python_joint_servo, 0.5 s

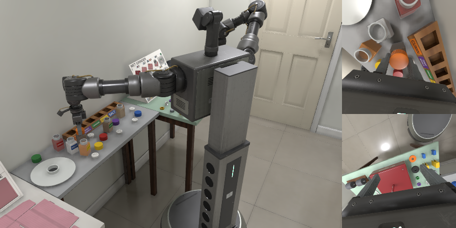R joints -36 130 33 137 -60 14 145, 371 -369 262, 0 0 -100, -31 95 0, 110. L joints 89 65 -106 84 -73 1 0, 480 547 96, 0 0 -100, 94 -35 0, 45. Torso joints 754. Base. Camera -905 927 996, 70 -51 -51, -59 -81 0
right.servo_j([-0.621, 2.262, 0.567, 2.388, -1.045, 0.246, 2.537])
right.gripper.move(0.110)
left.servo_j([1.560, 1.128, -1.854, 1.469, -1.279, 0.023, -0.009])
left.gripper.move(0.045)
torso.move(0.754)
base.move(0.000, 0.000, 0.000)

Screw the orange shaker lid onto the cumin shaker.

right.servo_j([-0.622, 2.262, 0.567, 2.388, -1.045, 0.245, 2.538])
left.servo_j([1.527, 1.129, -1.809, 1.459, -1.293, 0.010, 0.706])
left.gripper.move(0.033)
